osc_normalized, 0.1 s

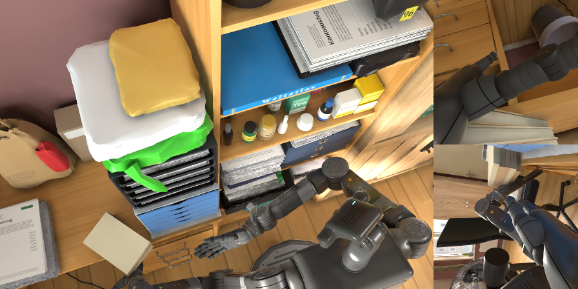R 203 341 873, -75 59 32, 44 79 -42, 30, tips 55 104 74, 26 144 97, 5 153 102, -18 145 97, -40 123 85. L 347 691 770, 92 40 -2, -3 12 99, 96, tips 122 -2 20, 34 -145 94, 5 -156 99, -23 -148 94, -49 -122 85. Camera 64 396 2215, 37 -12 -92, -32 -95 0

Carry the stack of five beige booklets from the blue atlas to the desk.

[0.000, 0.000, 0.000, 0.000, 0.000, 0.000, 0.38, 0.000, 0.000, 0.000, 0.000, 0.000, 0.000, 0.000, 0.000, 0.000, 0.000, 0.000, 0.000, 0.000, 0.000, 0.000, 0.000, 0.000, 0.000, 0.000, 0.000, 0.000, -1.00, -0.002, 0.007, 0.046, 0.000, 0.000, 0.000, 0.000, 0.000, 0.000, 0.000, 0.000, 0.000, 0.000, 0.000, 0.000]
